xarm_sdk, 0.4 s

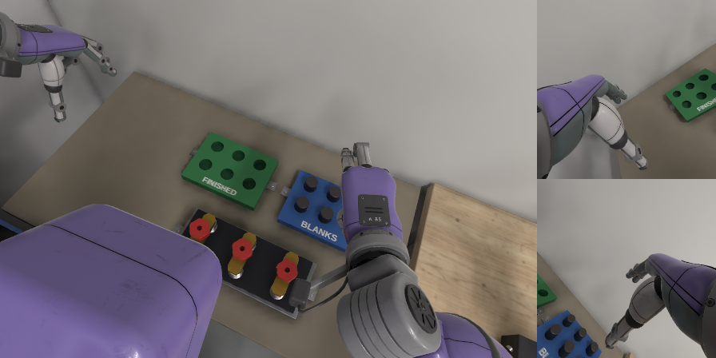R 524 -131 284, 54 4 -84, 78 35 52, 96, tips 15 -12 123, 23 106 124, 6 106 125, -10 40 66. L 499 332 291, 0 0 -100, -100 0 0, 96, tips 15 12 123, 23 -106 124, 6 -106 125, -10 -40 66. Camera 262 -84 709, 46 15 -87, 42 -91 7
right.set_servo_cartesian([523.7, -131.2, 283.6, 148.5, 8.7, 108.6])
right.set_gripper_position(850)
right.move_thumb(15.0, -12.2, 123.0)
right.move_index(23.3, 105.6, 124.3)
right.move_middle(5.9, 106.2, 125.3)
right.move_ring(-10.2, 40.0, 66.3)
left.set_servo_cartesian([498.7, 332.2, 291.2, -180.0, 0.0, -90.0])
left.set_gripper_position(850)
left.move_thumb(15.0, 12.3, 123.0)
left.move_index(23.2, -105.5, 124.3)
left.move_middle(6.1, -106.2, 125.3)
left.move_ring(-10.2, -40.1, 65.9)

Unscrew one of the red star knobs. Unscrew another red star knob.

right.set_servo_cartesian([462.6, -128.4, 233.4, 168.9, 0.6, 104.1])
right.move_thumb(14.9, -11.9, 123.1)
right.move_index(22.6, 105.7, 124.2)
right.move_middle(5.5, 106.3, 125.3)
right.move_ring(-10.3, 40.0, 66.1)
left.set_servo_cartesian([498.8, 332.3, 291.7, -180.0, 0.0, -90.0])
left.move_thumb(15.0, 12.0, 123.1)
left.move_index(22.6, -105.7, 124.2)
left.move_middle(6.2, -106.2, 125.3)
left.move_ring(-10.3, -40.1, 65.8)
